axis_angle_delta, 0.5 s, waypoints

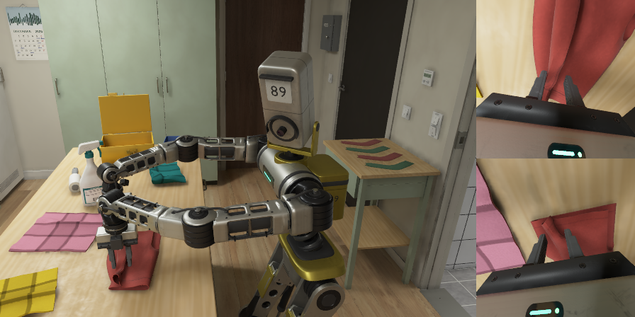R 591 -165 45, -9 1 -100, -99 14 9, 35. L 572 36 42, -1 0 -100, -100 -2 1, 35. Base. Camera 415 982 746, -19 -91 -37, -98 20 1

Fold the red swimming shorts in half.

right position: 2.5 -0.6 0.2; rotation: -0.08 -1.00 0.00 8.4; gripper: 7.0
left position: 2.5 -0.4 0.3; rotation: -0.05 -0.94 -0.33 6.8; gripper: 7.0
base: 0.0 0.0 0.0
